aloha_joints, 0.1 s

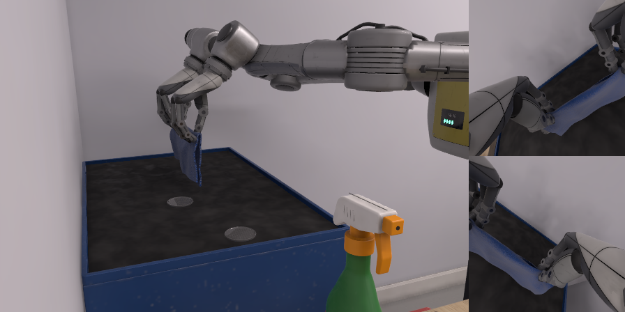R joints 52 71 -28 82 -110 75 -163, 697 -425 133, 0 1 -100, 100 -1 0, 1, tips 16 38 136, 27 54 136, 7 56 136, -11 51 132. L joints 98 1 -73 62 57 -83 82, 697 -249 133, 0 0 -100, -100 2 0, 0, tips 17 -40 135, 26 -56 136, 6 -56 135, -11 -52 132. Torso joints 737. Camera 912 672 330, -32 -91 -26, -94 33 -2
[1.709, 0.015, -1.281, 1.091, 0.987, -1.448, 1.434, 0.00, 0.017, -0.040, 0.135, 0.026, -0.056, 0.136, 0.006, -0.056, 0.135, -0.011, -0.052, 0.132, 0.908, 1.244, -0.486, 1.431, -1.921, 1.301, -2.849, 0.01, 0.016, 0.038, 0.136, 0.027, 0.054, 0.136, 0.007, 0.056, 0.136, -0.011, 0.051, 0.132, 0.737]

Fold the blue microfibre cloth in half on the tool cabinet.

[1.730, 0.014, -1.289, 1.073, 1.010, -1.445, 1.431, 0.00, 0.019, -0.063, 0.126, 0.022, -0.043, 0.131, 0.006, -0.050, 0.133, -0.011, -0.052, 0.132, 0.920, 1.242, -0.485, 1.422, -1.918, 1.301, -2.862, 0.00, 0.019, 0.065, 0.126, 0.022, 0.042, 0.131, 0.006, 0.048, 0.132, -0.011, 0.051, 0.132, 0.739]
